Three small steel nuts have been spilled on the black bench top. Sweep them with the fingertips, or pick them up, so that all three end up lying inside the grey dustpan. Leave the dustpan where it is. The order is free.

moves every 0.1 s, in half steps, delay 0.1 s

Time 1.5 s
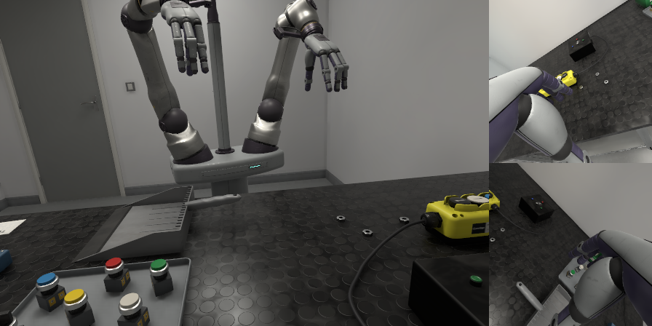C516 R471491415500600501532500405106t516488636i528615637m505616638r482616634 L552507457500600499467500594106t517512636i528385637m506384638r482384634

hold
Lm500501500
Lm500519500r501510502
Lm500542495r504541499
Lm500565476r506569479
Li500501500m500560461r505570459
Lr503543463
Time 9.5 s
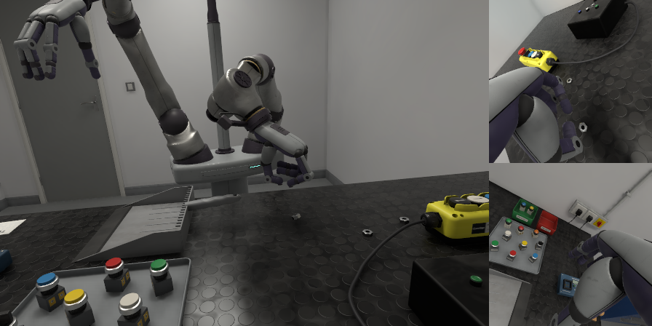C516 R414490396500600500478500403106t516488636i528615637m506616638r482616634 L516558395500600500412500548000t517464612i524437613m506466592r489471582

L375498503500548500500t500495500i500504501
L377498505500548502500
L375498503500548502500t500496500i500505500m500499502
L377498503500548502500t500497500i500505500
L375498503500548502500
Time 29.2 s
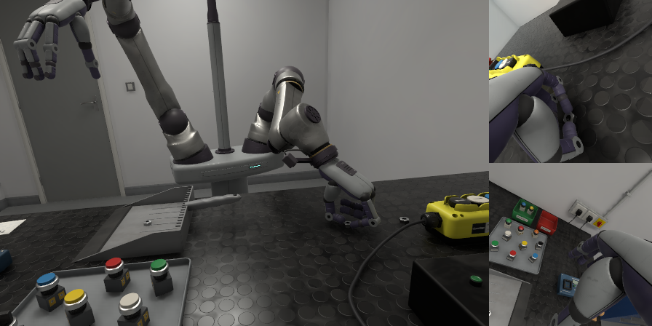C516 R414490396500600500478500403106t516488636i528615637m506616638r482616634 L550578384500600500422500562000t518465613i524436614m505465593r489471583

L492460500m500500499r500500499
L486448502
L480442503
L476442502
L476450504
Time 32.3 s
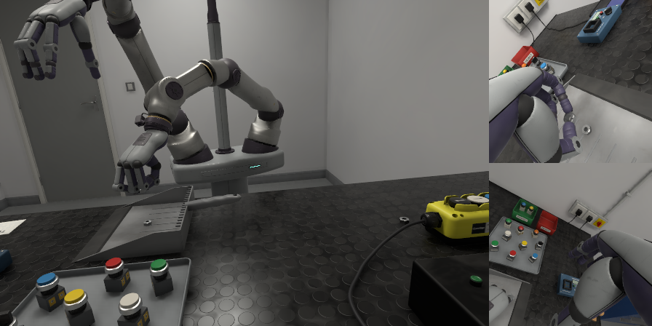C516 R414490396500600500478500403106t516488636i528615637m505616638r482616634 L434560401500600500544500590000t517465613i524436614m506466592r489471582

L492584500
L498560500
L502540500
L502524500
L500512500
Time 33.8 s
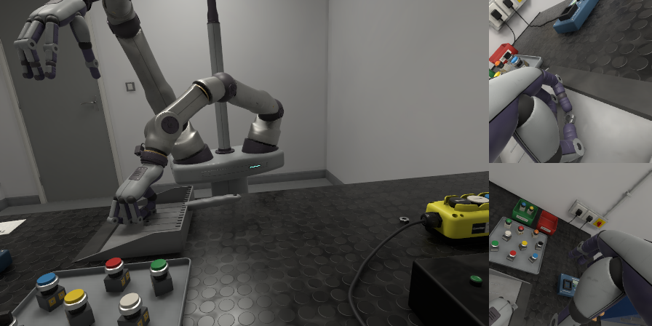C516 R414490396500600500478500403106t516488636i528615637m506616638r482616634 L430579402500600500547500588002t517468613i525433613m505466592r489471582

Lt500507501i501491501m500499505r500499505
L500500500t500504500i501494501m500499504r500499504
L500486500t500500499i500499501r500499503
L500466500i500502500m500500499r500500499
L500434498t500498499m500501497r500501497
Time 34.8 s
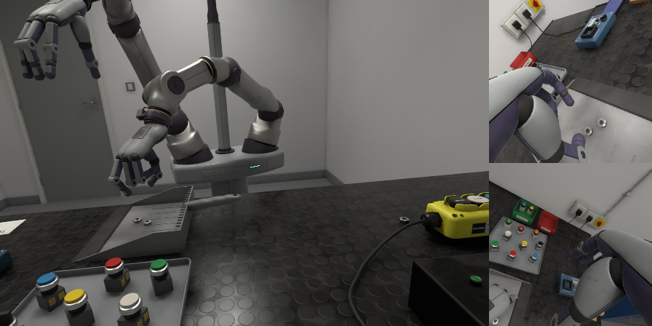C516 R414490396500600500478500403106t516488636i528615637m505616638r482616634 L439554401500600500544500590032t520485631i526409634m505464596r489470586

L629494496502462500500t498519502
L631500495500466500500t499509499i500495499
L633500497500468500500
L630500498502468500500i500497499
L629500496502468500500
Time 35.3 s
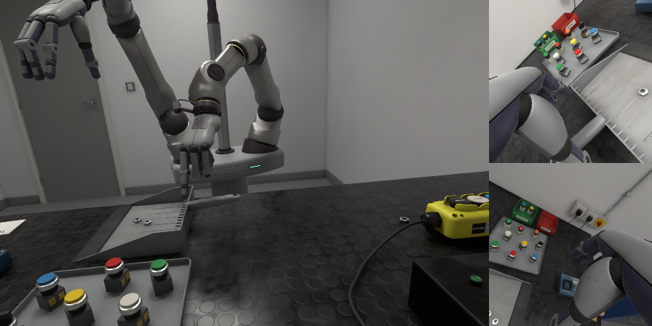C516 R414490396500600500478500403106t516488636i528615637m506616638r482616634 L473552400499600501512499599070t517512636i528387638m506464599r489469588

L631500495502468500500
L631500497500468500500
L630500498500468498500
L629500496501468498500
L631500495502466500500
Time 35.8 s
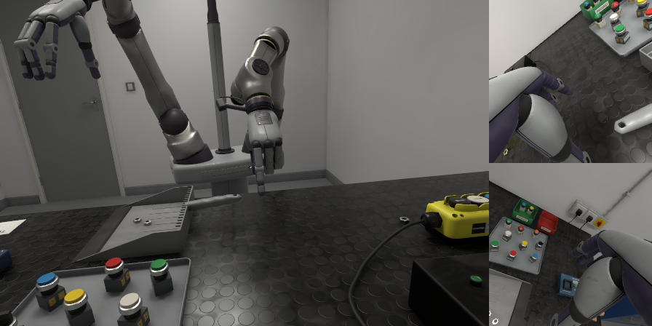C516 R414490396500600500478500403106t516488636i528615637m506616638r482616634 L509552398499600501482498598071t517512636i528386637m505464599r489469588

L629500496502466500500
L631500497502468500500
L631500497502468500500
L629500496500466498500
L621512496500468498500
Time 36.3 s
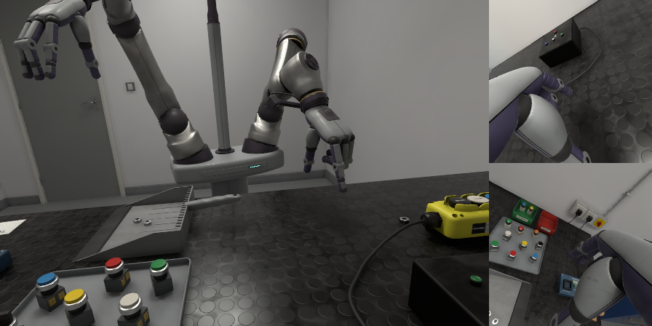C516 R414490396500600500478500403106t516488636i528615637m505616638r482616634 L545552397498600503453497588071t517512636i528386637m505464599r489469588

L611524496502474500500
L597540498502486500500
L584550497
L557544498
L532530498
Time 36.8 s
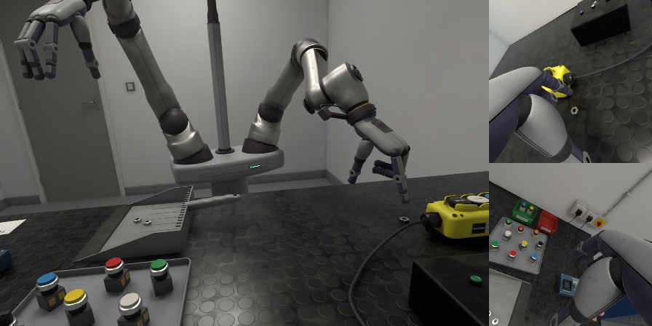C516 R414490396500600500478500403106t516488636i528615637m505616638r482616634 L571562395497600503440496580071t517512636i528386637m506464599r489469588

L514514498
hold
hold
hold
L500510502
L500522502
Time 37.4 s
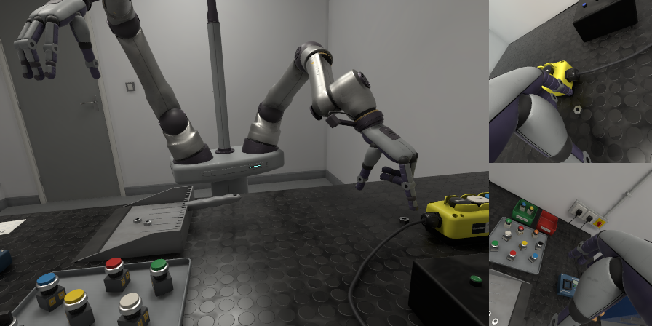C516 R414490396500600500478500403106t516488636i528615637m506616638r482616634 L574564395498600503440496580071t517512636i528386637m505464599r489469588

L502532501
L502536501
L502534501
L500526502
L498512509
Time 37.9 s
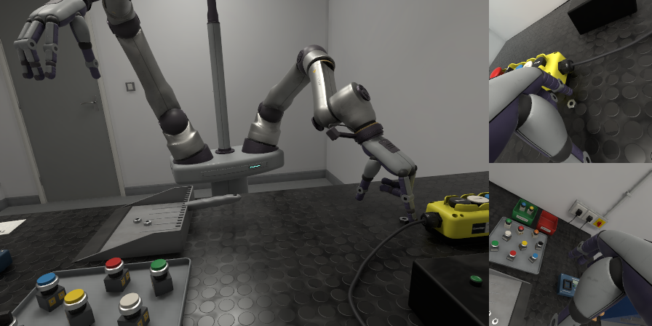C516 R414490396500600500478500403106t516488636i528615637m505616638r482616634 L575572395498600503440496580071t517512636i528386637m506464599r489469588

L496504517
L494498524
L491500529
L491500531
L493500531
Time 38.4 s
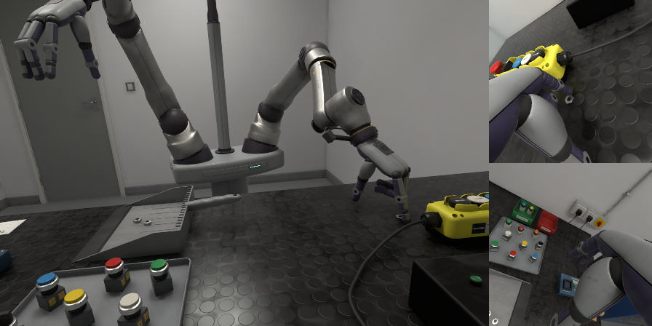C516 R414490396500600500478500403106t516488636i528615637m505616638r482616634 L573573400498600503440497580071t517512636i528385637m505464599r489469588

L493500531500500500500
L493500529
L492500527
L495496522t500493501i500503501
L499484511t500487501i499508501
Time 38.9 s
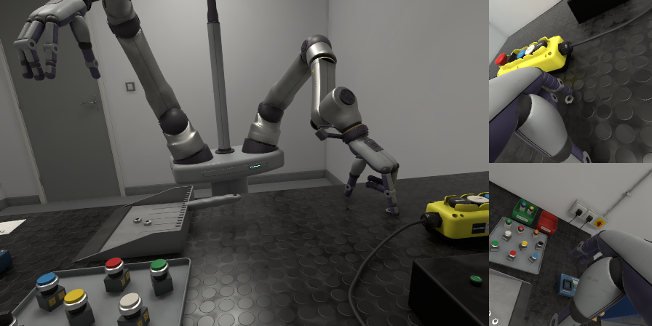C516 R414490396500600500478500403106t516488636i528615637m506616638r482616634 L572573408498600503440497580071t517512636i528385637m506464599r489469588

L503470497500502500500t500485501i499511501
L521472478498512499500t500488500i499511500
L538484463498522499500t500491497i499510499
L540494463498522499500t500490490i499510497
L529496470495518497500t500485480i499511489
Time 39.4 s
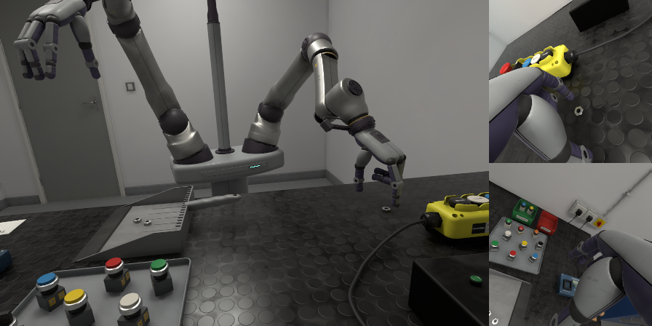C516 R414490396500600500478500403106t516488636i528615637m506616638r482616634 L576568405499600502447498585046t517494637i527399638m505464599r489469588

L518498483i499513479
L506500492500504498500t500490487i500512479
Lt500492493i500511486
L500500500500500500500t500496497i499511494
Lt500496498i500503499
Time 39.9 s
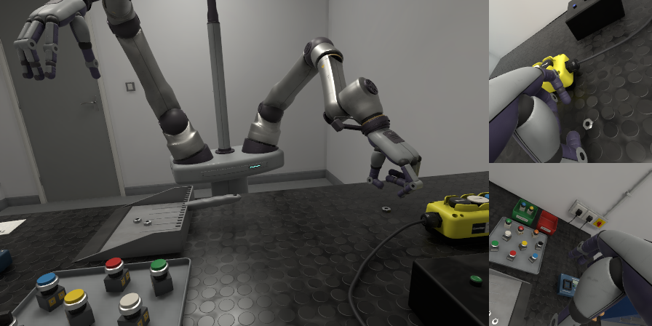C516 R414490396500600500478500403106t516488636i528615637m506616638r482616634 L580568401501600500455500589019t517476615i526418616m506464599r489469588

Li500504500
L500502500i500501499m500501498r500500499
L498518499t499500500i500501500m500500499r500500501
L493536496t500499499i500501499m500501498r500500498
L493548496i500501500m500499501r500500501
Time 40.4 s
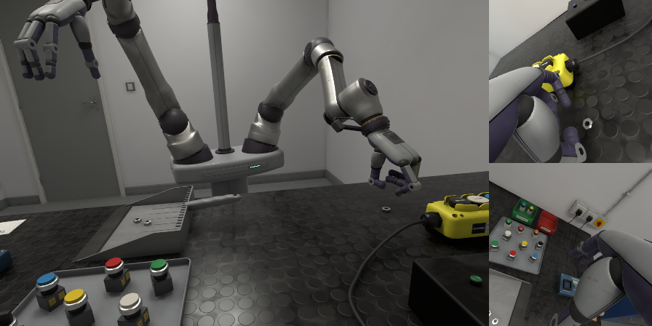C516 R414490396500600500478500403106t516488636i528615637m506616638r482616634 L580569401500600500454500589011t517472613i525425614m506464597r489469587

L495552495t500499500m500500499r500500499
L497542497i500501500m500501498r500501498
L498528499m500500501r500500501
L500512500
Li500500501
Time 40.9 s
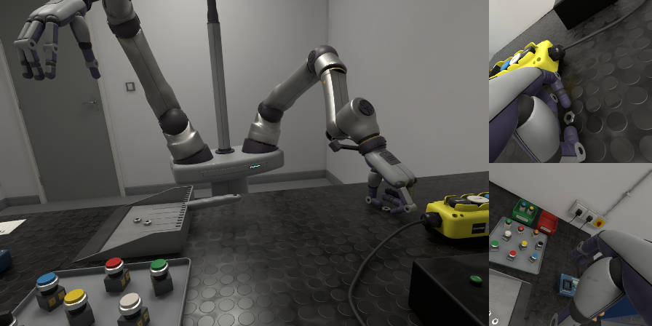C516 R414490396500600500478500403106t516488636i528615637m505616638r482616634 L578580400501600500454500589010t517471613i525426613m506465596r489470586

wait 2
L500504502t500495500i499504501
L500502502
hold
Lt500497499i499505500
Lt500498500
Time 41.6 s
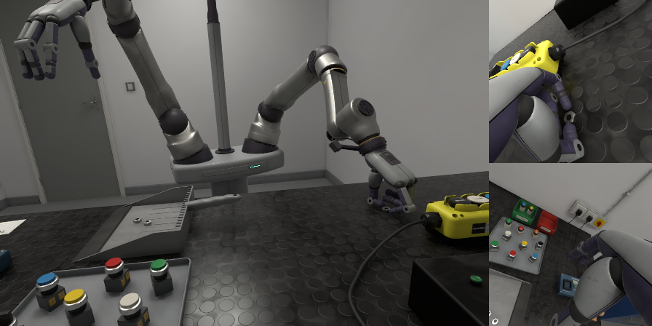C516 R414490396500600500478500403106t516488636i528615637m505616638r482616634 L578580400500600500454500589004t517467613i525430614m506464598r489470588

Li499505500
Lt500498500i499504500
L500502500t500497500i499504501
Lt500501499i500500501
Li500500499m500501498r500500498
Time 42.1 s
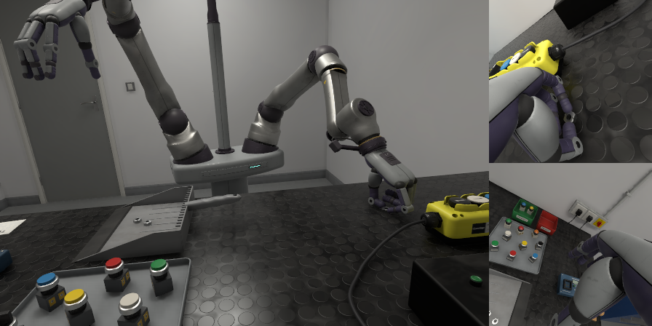C516 R414490396500600500478500403106t516488636i528615637m505616638r482616634 L578580400500600500454500589000t517465613i524435614m506464598r489470588

Li500500499m500501496r500501496
L500498500t501498500i500501500m500502496r500501496
L500492500m500501496r500501496
L500486500t500498500
L500480500i500502499r500500498
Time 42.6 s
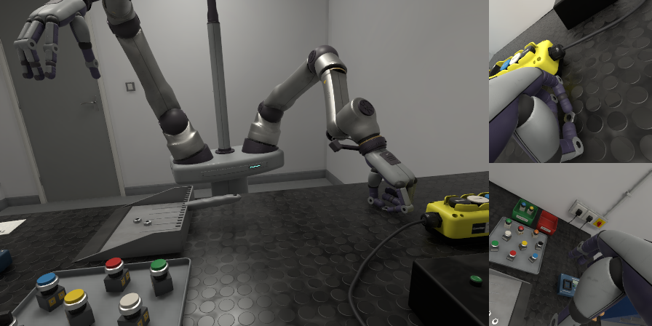C516 R414490396500600500478500403106t516488636i528615637m506616638r482616634 L578580400500600500454500589000t518465613i524435614m506465594r489470584

L496470499m500500499
L492460500
L487450499
L481442499
L475444498
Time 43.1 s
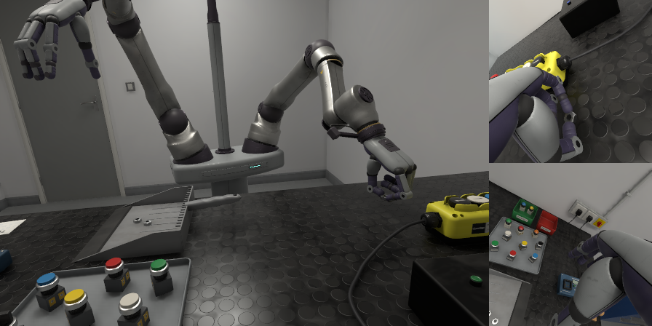C516 R414490396500600500478500403106t516488636i528615637m505616638r482616634 L577571400500600500454500589000t517464613i524436614m506465592r489470582

L475450500
L479464499
L485476500
L494490500
hold
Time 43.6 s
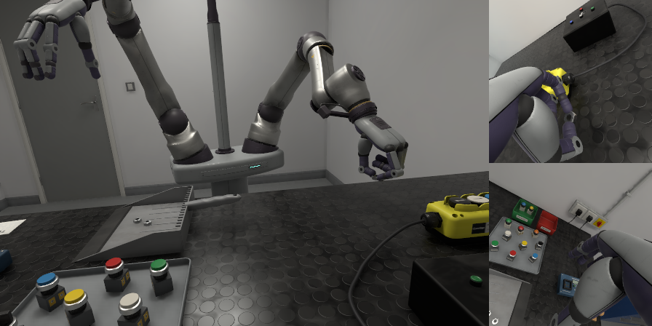C516 R414490396500600500478500403106t516488636i528615637m506616638r482616634 L571559400500600500454500589000t517464613i524436614m506465592r489470582

hold
L500500500
L496500501
L484500500500506500500
L465498501500512500500
L433498503500520500500
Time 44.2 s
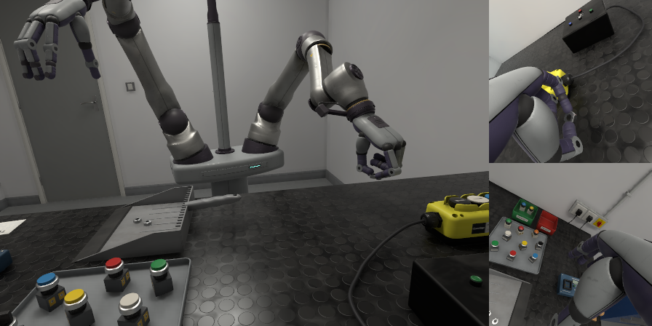C516 R414490396500600500478500403106t516488636i528615637m506616638r482616634 L569558400500600500456500590000t517464613i524436614m505465592r489470582

L402498504500528500500
L382500508500536500500
L374500508500538502500
L370498507500540502500
L368498507500540502500
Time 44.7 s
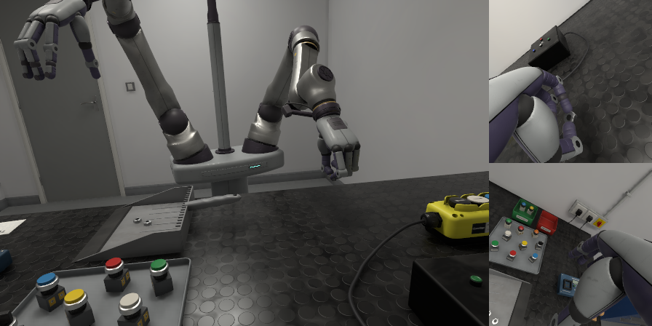C516 R414490396500600500478500403106t516488636i528615637m506616638r482616634 L543558402501600500481500598000t517464613i524436614m505465592r489470582

L370500509500540502500
L370500507500540502500
L370500507500540500500
L368500507500540500500
L370500507502540501500
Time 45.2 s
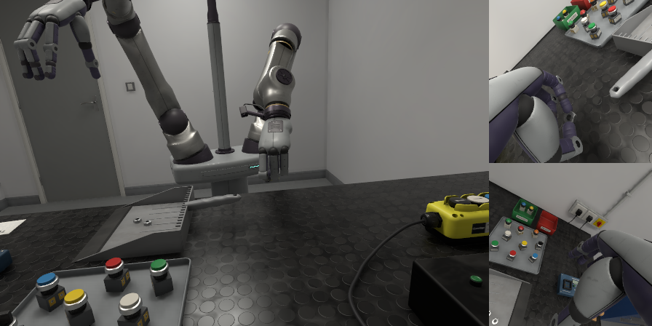C516 R414490396500600500478500403106t516488636i528615637m505616638r482616634 L508558404501600500519500598000t517464613i524436614m506465592r489470582

L370500509502540501500
L366498510500540500500
L368498509500540500500
L368500509500540502500
L368500507500540502500
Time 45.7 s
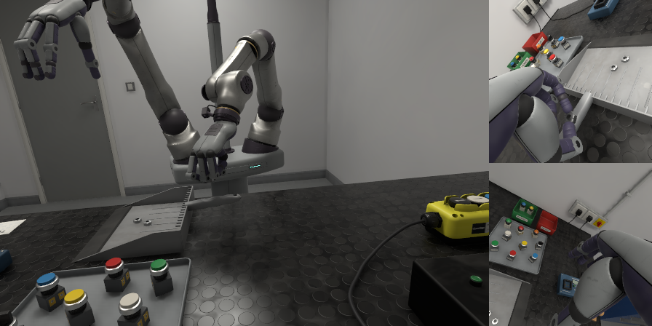C516 R414490396500600500478500403106t516488636i528615637m506616638r482616634 L472557407501600500553500585000t517464613i524436614m506465592r489470582

L371498506500540500500
L372500508502540500500
L384512507502538501500
L402532504500534502500
L436564502500520502500
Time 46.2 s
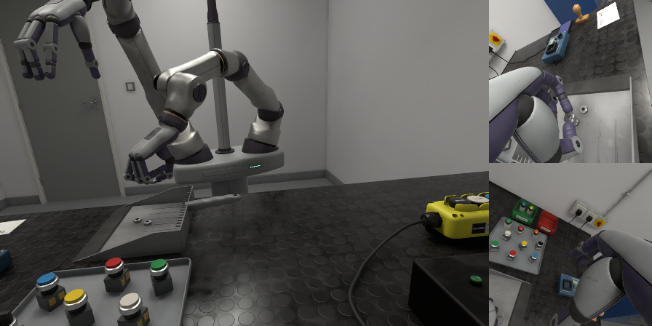C516 R414490396500600500478500403106t516488636i528615637m505616638r482616634 L438558410501600500580499560000t517464613i524436614m506465592r489470582

L471588501
L493584498
L500560498
L501540498
L500524500
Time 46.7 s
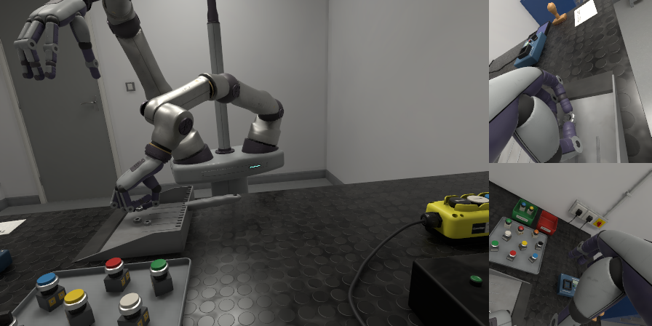C516 R414490396500600500478500403106t516488636i528615637m506616638r482616634 L428576410500600500585500552000t517464613i524436614m506465592r489470582

L500512500
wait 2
Li500501500
L502502501i500500501
Lt500501500i500499500
L500502500t500502501i500498500
